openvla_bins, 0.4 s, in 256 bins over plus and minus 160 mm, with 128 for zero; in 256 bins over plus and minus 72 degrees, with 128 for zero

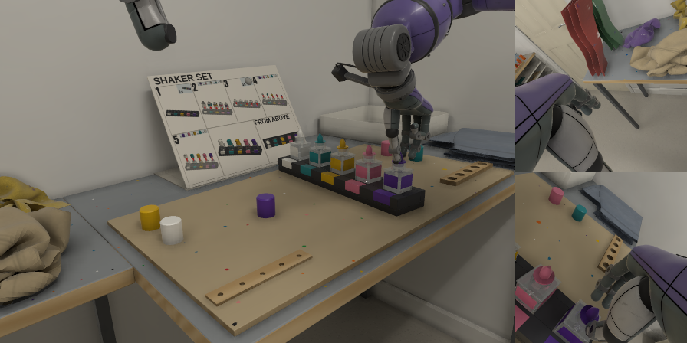R 273 -34 746, 8 95 31, 74 -26 62, 25, tips 15 27 124, 24 67 126, 6 66 126, -10 41 63. L -107 -68 189, 5 95 29, 99 -1 -12, 96, tips 15 12 123, 21 -106 124, 4 -106 125, -13 -107 122. Base. Camera 318, -5 -95 -30

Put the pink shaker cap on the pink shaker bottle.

126 94 119 128 128 128 65 128 128 128 128 128 128 128 128 128 128 128 128 128 128 128 128 128 128 255 128 128 128 128 128 128 128 128 128 128 128 128 128 128 128
